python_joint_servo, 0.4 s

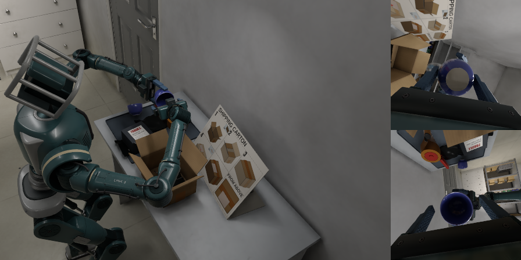R joints 92 42 -76 99 127 -50 137, 482 -6 343, 7 89 -45, -100 4 -9, 106. L joints 82 57 -80 116 140 -12 46, 486 40 348, 38 -93 -3, 14 2 99, 79. Torso joints 352. Base. Camera 64 -1091 1327, 33 64 -70, 91 -41 5
right.servo_j([1.598, 0.736, -1.324, 1.720, 2.221, -0.873, 2.399])
right.gripper.move(0.106)
left.servo_j([1.440, 0.990, -1.389, 2.024, 2.443, -0.202, 0.809])
left.gripper.move(0.079)
torso.move(0.352)
base.move(0.000, 0.000, 0.000)

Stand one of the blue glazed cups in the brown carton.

right.servo_j([1.615, 0.657, -1.351, 1.704, 2.167, -0.819, 2.466])
left.gripper.move(0.073)
